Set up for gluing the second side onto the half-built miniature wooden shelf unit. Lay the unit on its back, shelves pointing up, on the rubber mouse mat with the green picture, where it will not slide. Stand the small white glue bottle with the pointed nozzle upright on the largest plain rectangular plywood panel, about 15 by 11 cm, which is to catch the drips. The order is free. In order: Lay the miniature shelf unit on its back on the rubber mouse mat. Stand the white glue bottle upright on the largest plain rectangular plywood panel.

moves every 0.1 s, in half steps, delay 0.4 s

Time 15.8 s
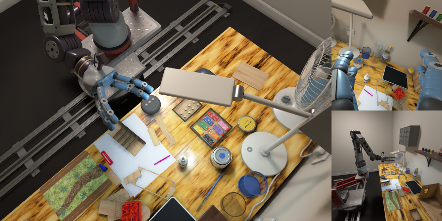C567 R469648317574525437448461424126t518426647i518574647m482574647r482426647e427568426

hold
R500504496504502500500t500504500i500496500m500496500r500504500
R501510488510504499500t500507500i500493500m500493500r500507500
R502516478518510498500t500510500i500490500m500490500r500510500
R502524472526514498500t500510500i500491500m500491500r500510500
R502528472530516497500t500508502i500487503m500487503r500513503
R500534472532518497500t500495500i500501500m500501500r500499500
R498536476532520497500t500496499i500500499m500500499r500500499
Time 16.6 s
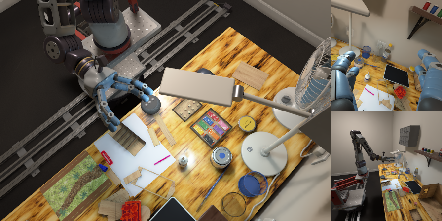C567 R469650315573527437446465423120t518432647i518568647m482568647r482432647e427568425

R496538482530522499500t500500499
R493538487530524499500t500505499i500501499m500501499r500499499
R493540491528524498500t500518501i500478501m500478501r500522501
R490542495528526498500t500502500i500499500m500499500r500500499
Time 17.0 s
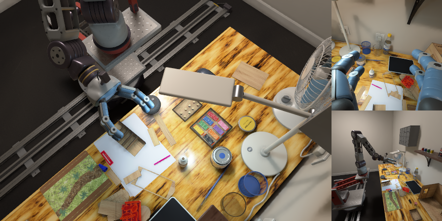C567 R469656309566540436436484425108t518436648i518560648m482560648r482441648e427569421

R492542499526526498500i500503499m500503499r500496499
R490540503526526498500r500489499
R490542505524528498500
R489542507524530500500
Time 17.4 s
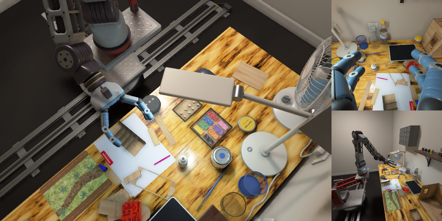C567 R467665307555553436424500435089t518447647i518551648m482551648r482449648e428569419

R489542509524530500500
R487540511522530500500
R487542511520532500500
R487542513518534502500
